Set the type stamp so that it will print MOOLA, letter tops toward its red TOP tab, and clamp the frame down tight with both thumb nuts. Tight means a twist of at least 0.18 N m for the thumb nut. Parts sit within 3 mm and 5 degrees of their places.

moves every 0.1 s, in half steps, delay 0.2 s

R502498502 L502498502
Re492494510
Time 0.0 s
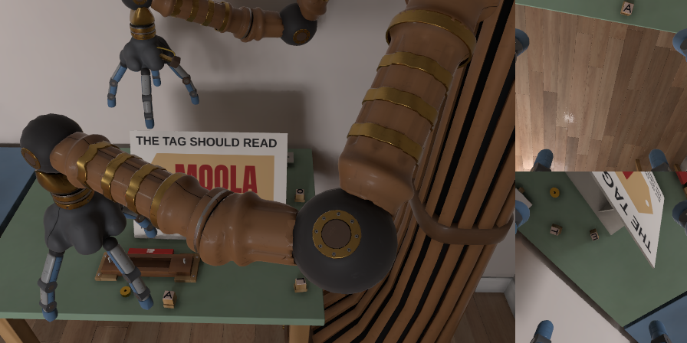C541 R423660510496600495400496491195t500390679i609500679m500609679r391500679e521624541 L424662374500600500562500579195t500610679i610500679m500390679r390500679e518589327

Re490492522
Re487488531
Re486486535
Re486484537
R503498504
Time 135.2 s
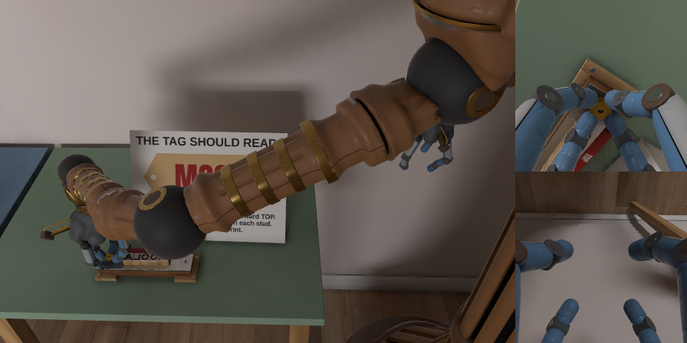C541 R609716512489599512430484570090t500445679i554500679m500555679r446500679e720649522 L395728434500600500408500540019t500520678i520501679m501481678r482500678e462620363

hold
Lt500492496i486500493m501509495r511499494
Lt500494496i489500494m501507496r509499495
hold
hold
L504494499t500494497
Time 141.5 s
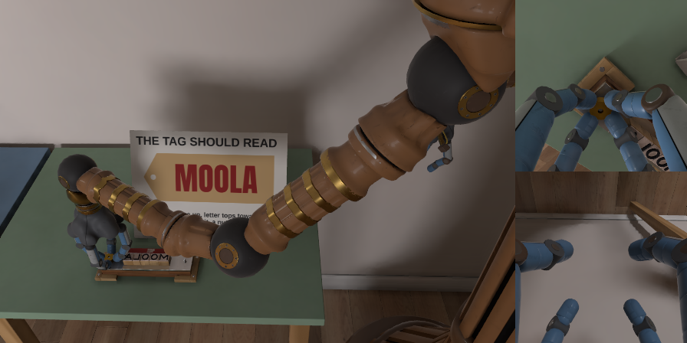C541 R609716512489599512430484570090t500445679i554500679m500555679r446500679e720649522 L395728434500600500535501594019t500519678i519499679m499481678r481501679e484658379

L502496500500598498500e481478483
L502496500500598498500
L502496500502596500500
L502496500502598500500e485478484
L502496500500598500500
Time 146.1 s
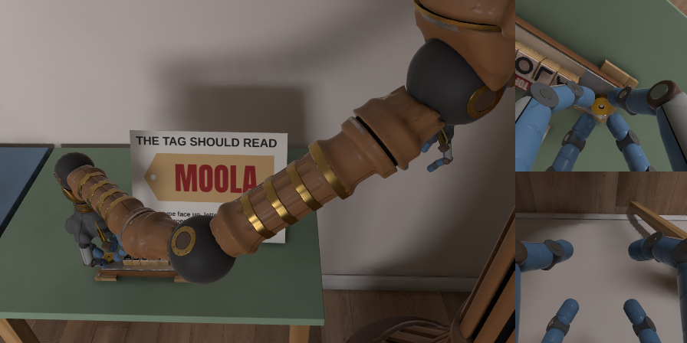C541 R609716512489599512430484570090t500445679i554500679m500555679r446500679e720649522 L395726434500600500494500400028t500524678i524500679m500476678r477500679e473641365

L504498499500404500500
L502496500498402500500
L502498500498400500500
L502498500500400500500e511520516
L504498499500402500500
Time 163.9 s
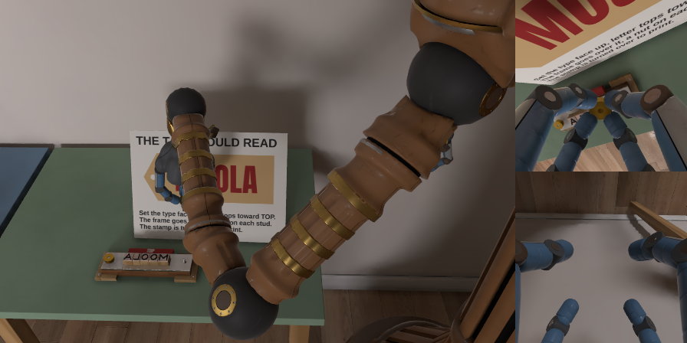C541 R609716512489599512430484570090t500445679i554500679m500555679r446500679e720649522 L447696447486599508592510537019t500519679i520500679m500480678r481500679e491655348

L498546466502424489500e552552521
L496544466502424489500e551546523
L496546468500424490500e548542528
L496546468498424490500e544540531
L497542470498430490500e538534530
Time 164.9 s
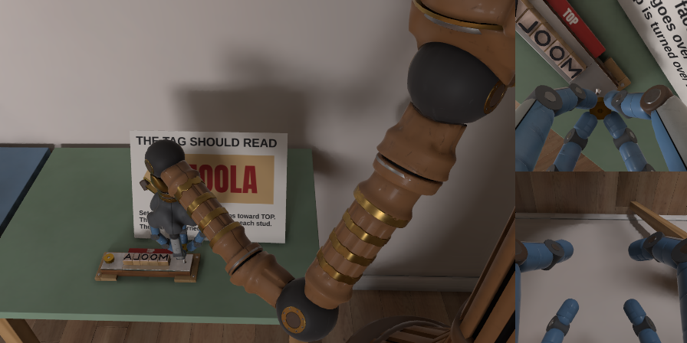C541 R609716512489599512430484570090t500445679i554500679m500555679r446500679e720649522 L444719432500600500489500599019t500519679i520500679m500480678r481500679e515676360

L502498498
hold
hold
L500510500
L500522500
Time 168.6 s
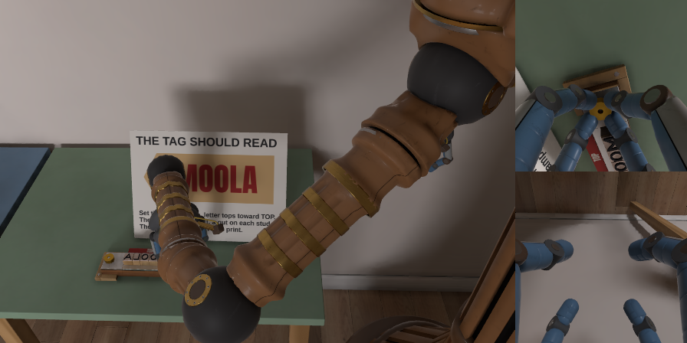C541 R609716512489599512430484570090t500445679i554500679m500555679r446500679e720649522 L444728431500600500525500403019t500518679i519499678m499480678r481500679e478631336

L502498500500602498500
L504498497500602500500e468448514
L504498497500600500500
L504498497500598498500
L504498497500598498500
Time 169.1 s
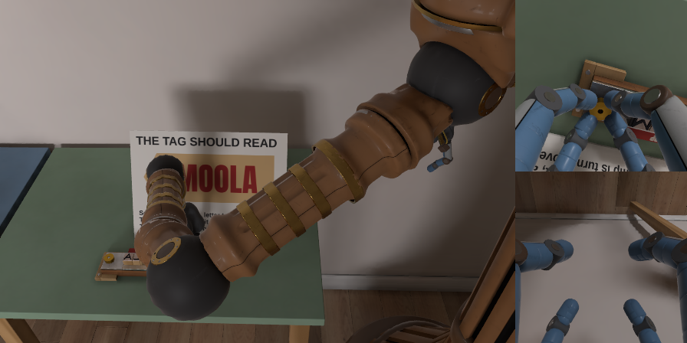C541 R609716512489599512430484570090t500445679i554500679m500555679r446500679e720649522 L444728431500600500432500426019t500518679i519499678m500480678r481500679e469616339

L504498497500598500500e477456518
L504498497500598500500
L504498497500596500500m502513493r515499492
L504498497500594500500
L504498497500582500500e482468525
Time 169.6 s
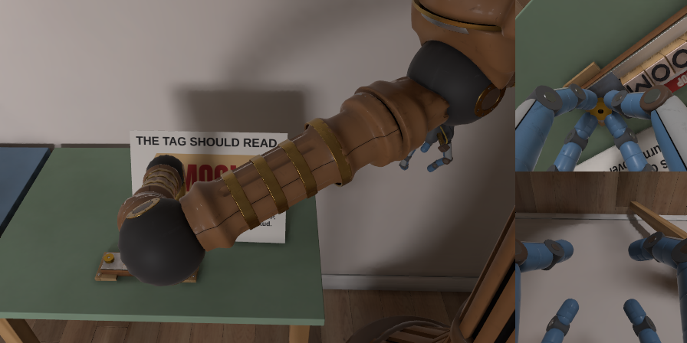C541 R609716512489599512430484570090t500445679i554500679m500555679r446500679e720649522 L444728431500600500401500512019t500518679i519500678m500480678r481500679e463605343

L504498497500564500500
L504498497500536500500
L503498495500512500500
hold
hold
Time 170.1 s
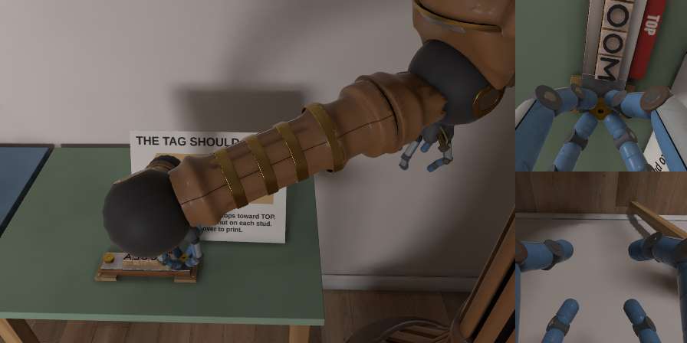C541 R609716512489599512430484570090t500445679i554500679m500555679r446500679e720649522 L444728431500600500424500565019t500519679i519500678m500480678r481500679e461599346

L504496497498496500500t500492496i489501495m501510495r512499494
L504492497498488500500t500497498i496500498m500503498r504500498
L502490498500466500500t500501500i501500500m500499500r499500500
L502488498500444500500t500501500r498500500
L502488498500424500500t500502500i501500499m499498500r498500500
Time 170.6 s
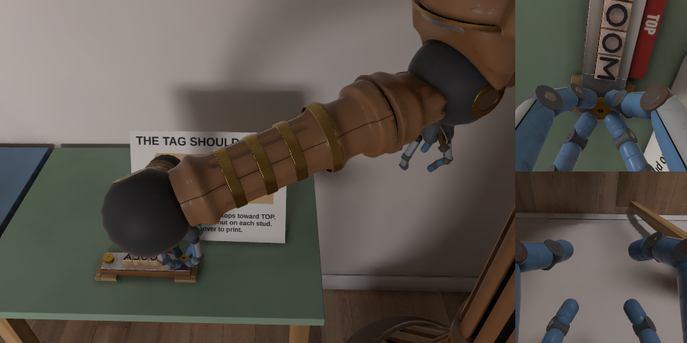C541 R609716512489599512430484570090t500445679i554500679m500555679r446500679e720649522 L444727431500600500417500555021t500520679i521500679m501479678r480500679e461600345

L504492499500410500500t500502500i503500500m500497500r499500499e512528488
L504498501500404500500i502500500m500498500r498501500e513534492
L502500502500402500500t500502500r497501500
L502498502500402500500i501500500r498500500
L502498500500402500500
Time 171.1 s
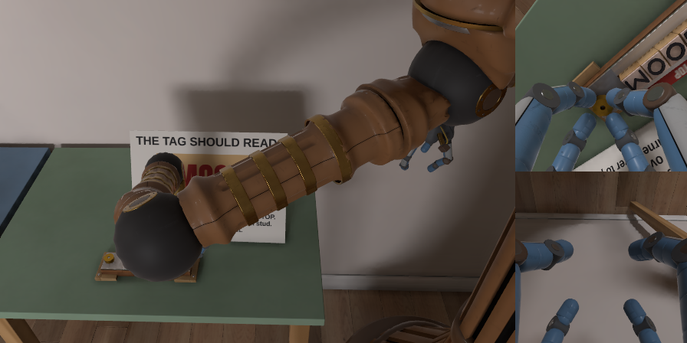C541 R609716512489599512430484570090t500445679i554500679m500555679r446500679e720649522 L444726431500600500402500483026t500522679i522500678m500477678r477500679e466608340

L502498500500402500500m500499501
L502498500498400500500e521542492
L502498500498400500500
L504500499500402500500
L504500499500402502500
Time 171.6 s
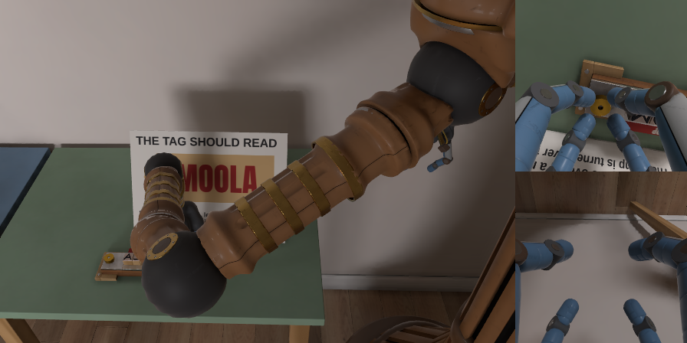C541 R609716512489599512430484570090t500445679i554500679m500555679r446500679e720649522 L444725431501600500468500405028t500523679i523500678m500476679r476500679e473621336

L502498500498402502500e528548499
L502498500500402500500
L504498499500400500500
L504500499498398500500e534556508
L502500502498396500500
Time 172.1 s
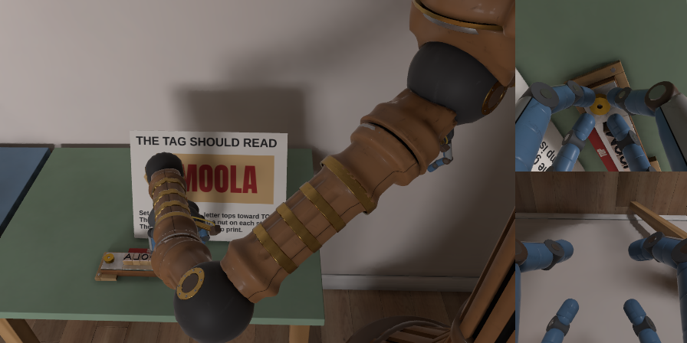C541 R609716512489599512430484570090t500445679i554500679m500555679r446500679e720649522 L444726431500600501551500414028t500523679i523500678m500476679r476500679e483637335

L502498500500396502500
L502498500500396502500e542558517
L502498500500394500500
L502500500498392500500e544560531
L504500501498390500500
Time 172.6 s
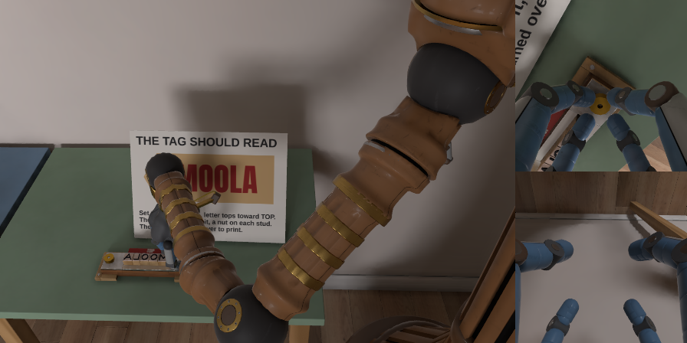C541 R609716512489599512430484570090t500445679i554500679m500555679r446500679e720649522 L444725431500600501600500509028t500523679i523500678m500476679r476500679e495653339

L504500501498392502500e550558540
L502500500498392502500
L502502500498392502500e549552548
L502506500498392500500e548548550
L502506500498402500500e541540548
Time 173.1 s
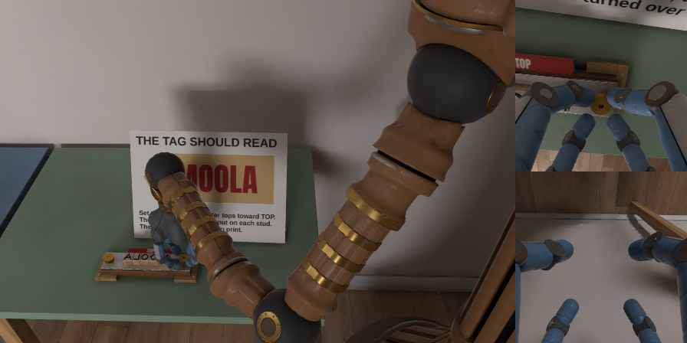C541 R609716512489599512430484570090t500445679i554500679m500555679r446500679e720649522 L444726431500600500549500587028t500523679i523500678m500476679r476500679e509670351

L502506500498424502500
L502504500498452502500
hold
hold
L500498498500500502500
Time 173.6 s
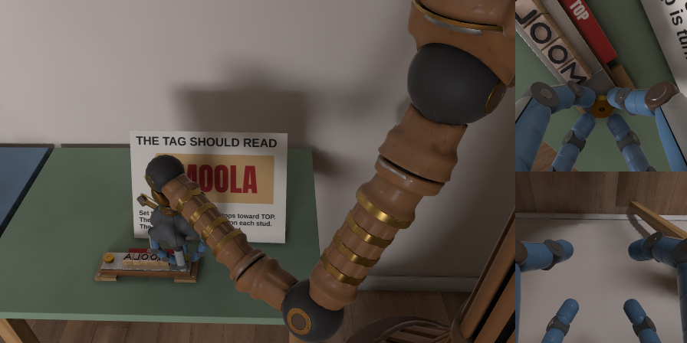C541 R609716512489599512430484570090t500445679i554500679m500555679r446500679e720649522 L444728431501600500480500598028t500523679i523500678m500476679r476500679e517677360

hold
L502498500
hold
hold
L502498500
hold
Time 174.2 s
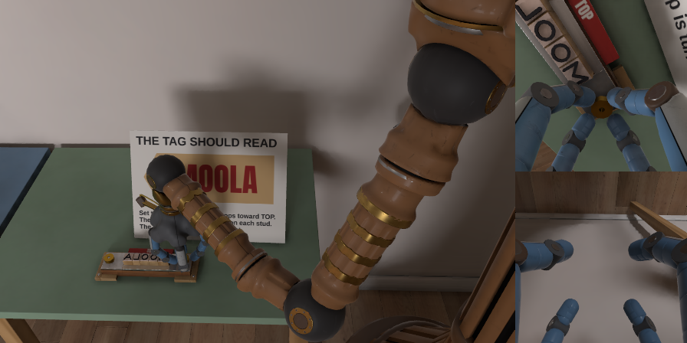C541 R609716512489599512430484570090t500445679i554500679m500555679r446500679e720649522 L444727431500600500480500598028t500523679i523500678m500476679r476500679e518677360

L502500500
hold
L502498500
Lt500497500i498500501m500503500r503500500
L502500498500502500500t500494500i496500501m500506500r506500500
L502502498500506500500i495500500
L502500500500516500500t500499499i494500499m500506499r506500499e488490488
L502500498500532500500t500497499i497500499m500503499r502500499
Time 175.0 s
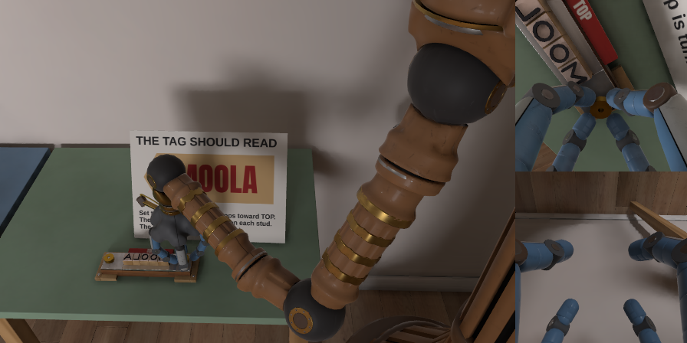C541 R609716512489599512430484570090t500445679i554500679m500555679r446500679e720649522 L444728431500600500481500598022t500521680i522500680m500479679r479500679e518677360

L502500498500564500500t500493497i491501496m500509496r508500496e468474467
L502500500500596500500t500489495i487500493m501513493r513500493
L502500498500610500500t500488493i483501490m501517490r516500491e446450449
L502500498502612498500i484501491
L502498498502612498500t500489494e441440456
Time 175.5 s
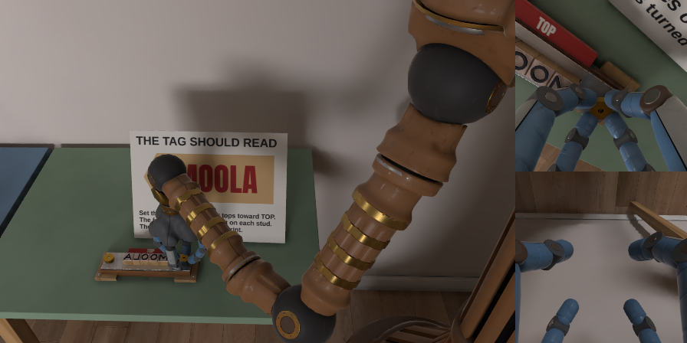C541 R609716512489599512430484570090t500445679i554500679m500555679r446500679e720649522 L444728431499600499540501592019t500519679i520499679m500480680r481500679e508668349

L502498498502612498500m501516491r514500492
L502498500500610498500e446436469
L502498500500606500500
L502498500502606500500e451438478
L502498498502606498500
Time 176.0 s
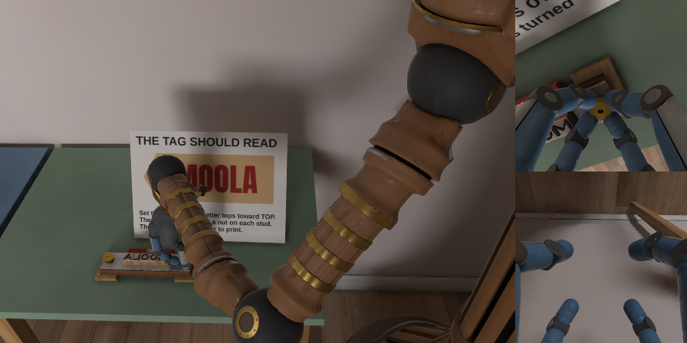C541 R609716512489599512430484570090t500445679i554500679m500555679r446500679e720649522 L444728431499600499600501497018t500519679i519500679m500481679r481500679e493651339

L502498500500604498500
L502498500500602500500e457440496
L502498500502602500500
L502496500500602498500
L504496499500602498500
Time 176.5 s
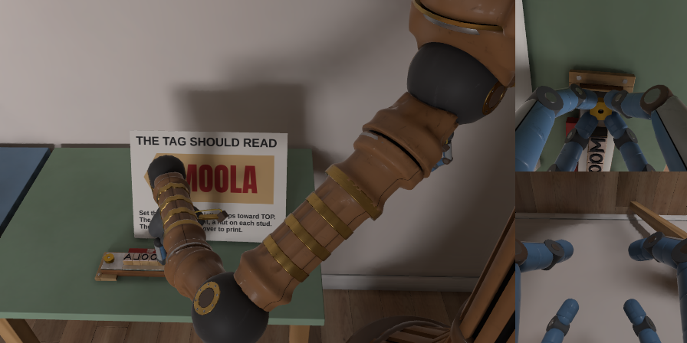C541 R609716512489599512430484570090t500445679i554500679m500555679r446500679e720649522 L444728431499600500550501413018t500519679i519500679m500481679r481500679e481634336

L504498499500602500500e465446506
L504498499500600500500
L504496499500598500500i485502492m502516491r515499492
L504496499500598500500e470448513
L502498498500598498500
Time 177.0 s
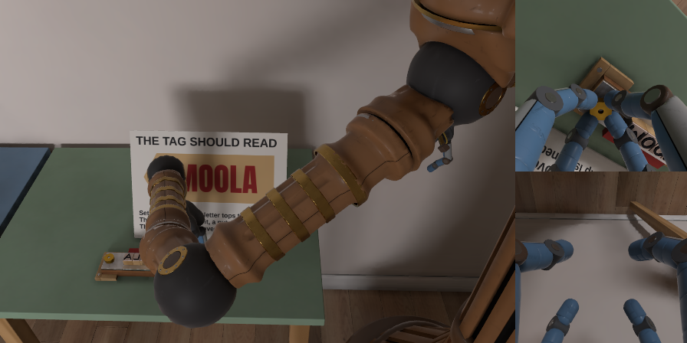C541 R609716512489599512430484570090t500445679i554500679m500555679r446500679e720649522 L444728431500600500456500410018t500519679i519500679m499481679r481500679e471620338

L502498498500596498500
L502496498500596500500
L502496498500598500500
L502496498500598500500e479458520
L504496497500596500500
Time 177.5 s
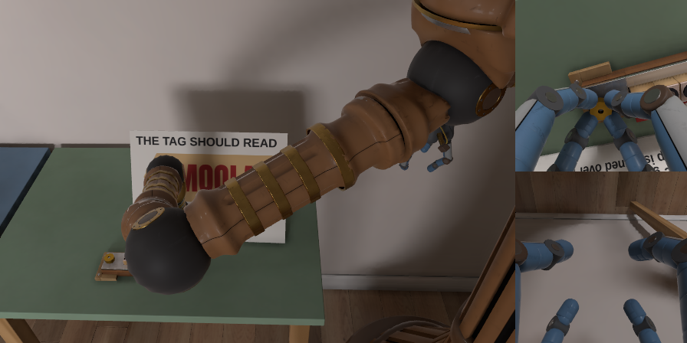C541 R609716512489599512430484570090t500445679i554500679m500555679r446500679e720649522 L444728431500600500403500475018t500519679i519500679m500481679r481499679e465607342

L502496498500594500500
L502496498500582500500e484468523
L502496498500564500500
L502496498500536500500
hold
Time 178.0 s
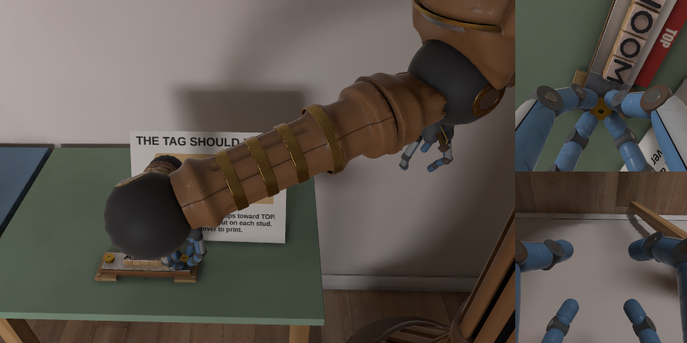C541 R609716512489599512430484570090t500445679i554500679m500555679r446500679e720649522 L444728431500600500421500561018t500519679i519500679m500481679r481500679e460598347

hold
L502494498500496500500t500492496i489501494m501512493r511500494
L502490498500488500500t500497499i496500498m500504498r504500498
L502488500500466500500t500501500i501500500m500499500r499500500
L502488500500444500500t500501500i501500500
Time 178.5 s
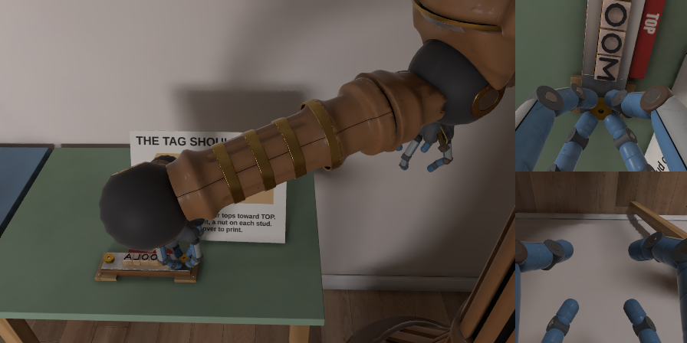C541 R609716512489599512430484570090t500445679i554500679m500555679r446500679e720649522 L444728431500600500423500564019t500519679i520501679m500481679r481499679e460597347

L504492499500424500500t500502500i501500500m500498500r498500500
L502494500500410500500t500502500i502500500m500498500r498500500e512528486
L502496500500404500500t500503500i503500500m500497500r497500500
L502498500498402500500
L504500499498402500500m500498500
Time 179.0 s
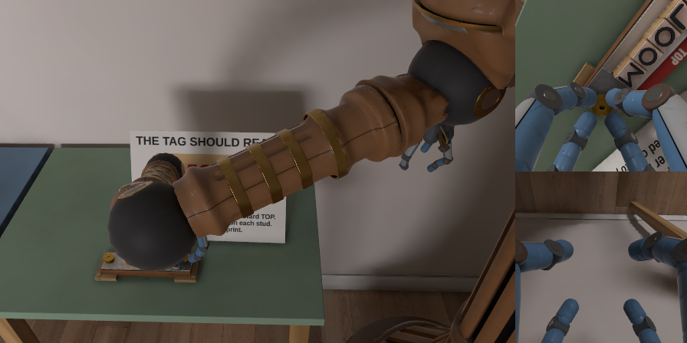C541 R609716512489599512430484570090t500445679i554500679m500555679r446500679e720649522 L444726431501600500400501502024t500522680i522501679m500478679r478499679e464604342

L502498500500402502500t500500499i501499500
L502498500500402502500r499501500e520542488
L504498499500402500500
L502498502500400500500
L502498502500400500500
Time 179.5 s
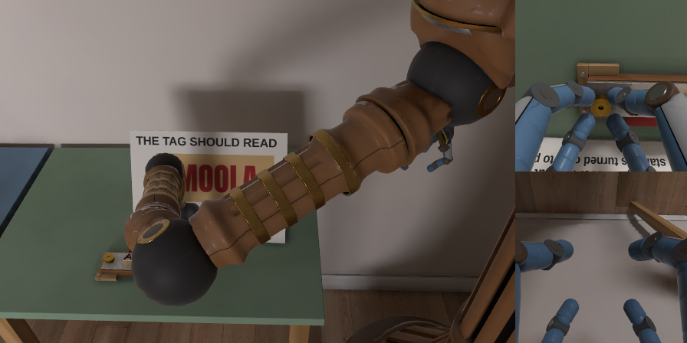C541 R609716512489599512430484570090t500445679i554500679m500555679r446500679e720649522 L444726431500600500450501414028t500523679i524500679m500476679r476500679e470617337

L502500500498402500500e526548497
L504500499498402500500
L502498500500400502500e528548499
L502498500500400502500
L502498500500398500500
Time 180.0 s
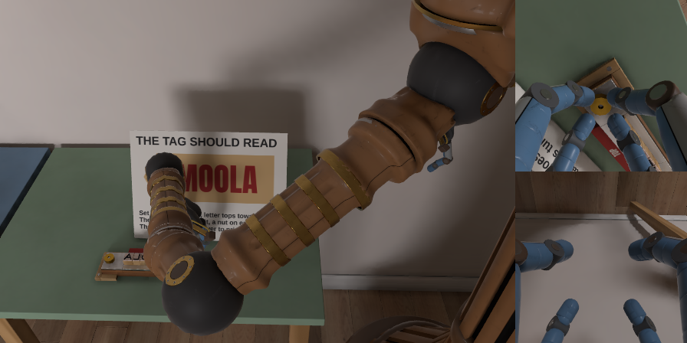C541 R609716512489599512430484570090t500445679i554500679m500555679r446500679e720649522 L444726431500600500543500410028t500523679i524500679m500476679r476500679e479631335

L504498499500396500500
L502498500498396500500e537556512
L502498500498398500500
L502500502500398502500
L502500500500396502500e545558525
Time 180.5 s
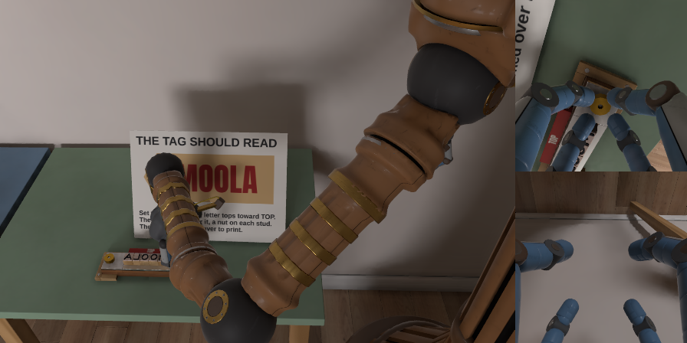C541 R609716512489599512430484570090t500445679i554500679m500555679r446500679e720649522 L444726431501600500598500479028t500523679i524500679m500476679r476500679e490647338

L504498499498394500500
L504500499498392500500e547558536
L502502500498390502500
L502502500498390502500e551556546
L502504500498392500500
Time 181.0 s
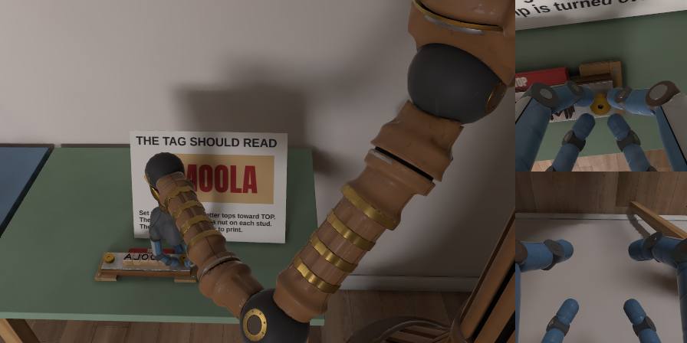C541 R609716512489599512430484570090t500445679i554500679m500555679r446500679e720649522 L444726431500600500568499573028t500523679i524500679m500476679r476500679e504665346

L502506500498402500500e543544547
L504506501498422502500
L502504500498450502500
L502502500498478502500
hold
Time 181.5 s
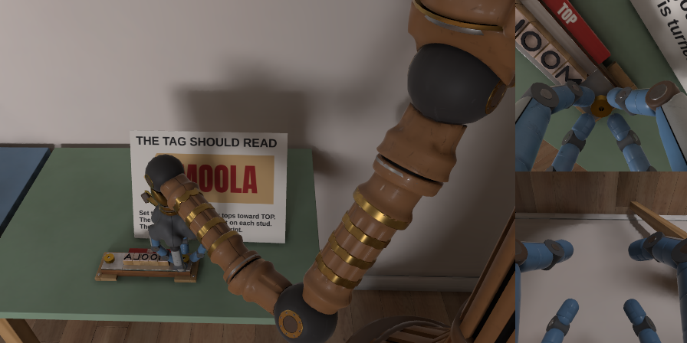C541 R609716512489599512430484570090t500445679i554500679m500555679r446500679e720649522 L444728431501600500485500599028t500523679i524500679m500476679r476500679e516676358

hold
L500500500500502500500t500498500i497500500m500503500r502500500
L502500500500506500500t500496500i494500500m500506500r505500500
L502500498500516500500t500496500e490490488
L502498498500532500500t500495500i494500499m500506499r505500499
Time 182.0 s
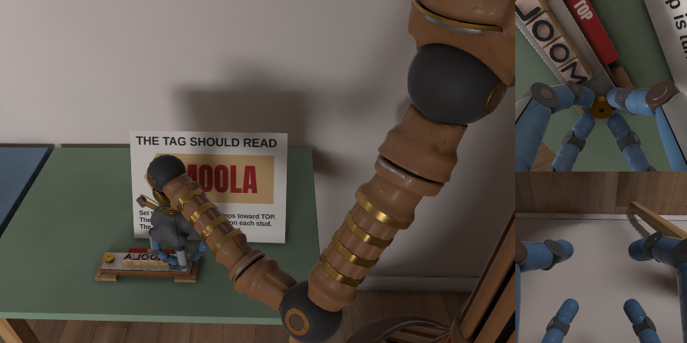C541 R609716512489599512430484570090t500445679i554500679m500555679r446500679e720649522 L444728431500600499480501598026t500523679i523500679m500477679r477500679e516676358

L502498500502566500500t500499500i497500499m500502499r501500500e468472467
L502500500502598500500t500496497i492501496m500507496r506499497
L502500498500610500500t500493495i487502492m501514492r512500493e445446451
L502498498500612500500t500490494i483502491m501517491r516499491
L502498498502612498500i484501491e442438459
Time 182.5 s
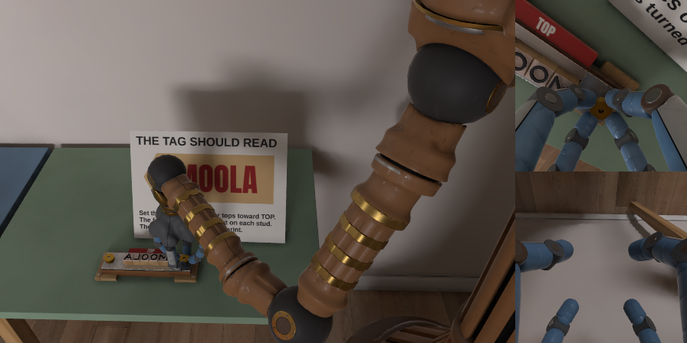C541 R609716512489599512430484570090t500445679i554500679m500555679r446500679e720649522 L444728431499600499550501587020t500520678i519499679m499481679r480500679e506666348

L502496500502610498500m501515492r514499493
L502496500502608498500e446438473
L502496500502608498500
L502496498500606500500e450436482
L502496498500606500500
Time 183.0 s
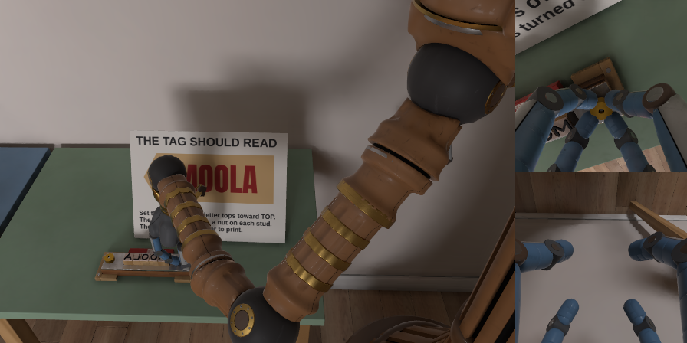C541 R609716512489599512430484570090t500445679i554500679m500555679r446500679e720649522 L444728431500600500600500508019t500520678i519500679m500481679r481500678e491649339

L502496498500604498500
L502496498502602498500e457442497
L502496498502602498500
L502496498500602500500
L502496498500602500500e463444509
